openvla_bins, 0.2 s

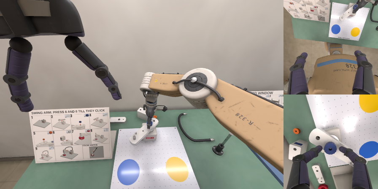R 49 171 651, 0 81 58, -20 57 -80, 46, tips 0 -31 146, 0 31 147. L -121 7 190, 0 82 58, 98 -13 18, 126, tips 0 75 146, 0 -74 147. Base. Camera 661, 0 -81 -58

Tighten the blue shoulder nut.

129 128 128 128 61 80 94 128 128 128 128 128 128 128 128 128 128 128 128 255 128 128 128 128 128 128 128 128 128
